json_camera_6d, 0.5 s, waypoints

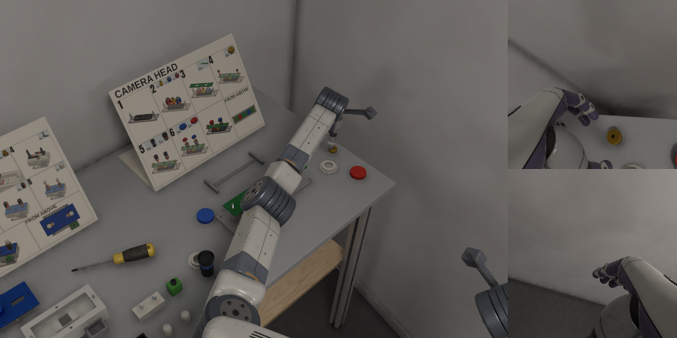R 435 291 868, 0 70 72, 95 -21 21, 96, tips 15 -12 123, 21 106 124, 4 106 125, -13 107 122, -28 104 102. L 227 -94 1526, 0 71 71, -20 69 -69, 55, tips 15 -12 124, 24 -82 125, 7 -82 125, -10 -41 66, -21 -39 59. Base. Camera 1097, 0 -70 -72
{"right": {"position": [0.435, 0.291, 0.868], "rotation": [-0.297, -0.684, 0.666, 0.955, -0.210, 0.210], "gripper": 0.096, "thumb": [0.015, -0.012, 0.123], "index": [0.021, 0.106, 0.124], "middle": [0.004, 0.106, 0.125], "ring": [-0.013, 0.107, 0.122], "little": [-0.028, 0.104, 0.102]}, "left": {"position": [0.227, -0.094, 1.526], "rotation": [0.981, 0.141, -0.135, -0.195, 0.693, -0.694], "gripper": 0.055, "thumb": [0.015, -0.012, 0.124], "index": [0.024, -0.082, 0.125], "middle": [0.007, -0.082, 0.125], "ring": [-0.010, -0.041, 0.066], "little": [-0.021, -0.039, 0.059]}, "base": [0.000, 0.000, 0.000]}

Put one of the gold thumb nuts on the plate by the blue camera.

{"right": {"position": [0.435, 0.291, 0.868], "rotation": [-0.297, -0.685, 0.665, 0.955, -0.210, 0.210], "gripper": 0.096, "thumb": [0.015, -0.012, 0.123], "index": [0.021, 0.106, 0.124], "middle": [0.004, 0.106, 0.125], "ring": [-0.013, 0.107, 0.122], "little": [-0.028, 0.104, 0.102]}, "left": {"position": [0.236, -0.097, 1.535], "rotation": [0.971, 0.177, -0.162, -0.240, 0.697, -0.676], "gripper": 0.055, "thumb": [0.015, -0.012, 0.124], "index": [0.024, -0.082, 0.125], "middle": [0.007, -0.083, 0.125], "ring": [-0.010, -0.040, 0.066], "little": [-0.021, -0.039, 0.060]}, "base": [0.000, 0.000, 0.000]}
